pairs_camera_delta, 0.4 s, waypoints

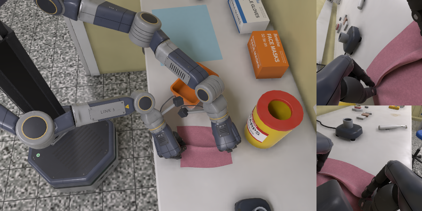R 86 153 928, 51 35 79, 16 86 -49, 1, tips 18 24 124, 19 39 121, 7 43 65, -10 41 58, -21 41 52. L 229 140 932, 35 42 84, -16 -86 49, 0, tips 14 -38 125, 16 -52 126, 7 -45 62, -10 -43 56, -22 -42 51. Camera 900, -1 -49 -87

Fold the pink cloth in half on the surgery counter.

R: position x=+1 y=-4 z=-10 rotation rx=-0.2 ry=-0.3 rz=-0.2 grip=-1 thumb thumb_x=-2 thumb_y=+7 thumb_z=-1 index index_x=-1 index_y=-1 index_z=+0 middle middle_x=+0 middle_y=+1 middle_z=-2 ring ring_x=-1 ring_y=+1 ring_z=-2 little little_x=+0 little_y=+0 little_z=+0 | L: position x=+1 y=-6 z=-8 rotation rx=-0.1 ry=-0.3 rz=-0.6 thumb thumb_x=+2 thumb_y=-13 thumb_z=-4 index index_x=+2 index_y=+11 index_z=-4 middle middle_x=+0 middle_y=+0 middle_z=+0 ring ring_x=+0 ring_y=+0 ring_z=+0 little little_x=+1 little_y=+1 little_z=+0
